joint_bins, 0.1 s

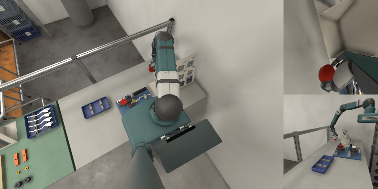R joints 26 82 60 67 124, 523 -207 92, 14 49 -86, -90 -29 -31, 32, tips 15 14 124, 15 79 125, 6 45 63. Torso joints 925. Base. Head -25 68. Camera -7 148 1002, 34 -16 -93, -42 -91 0

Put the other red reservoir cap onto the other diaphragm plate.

127 116 149 104 111 46 128 128 128 128 128 128 128 128 128 128 128 128 128 128 128
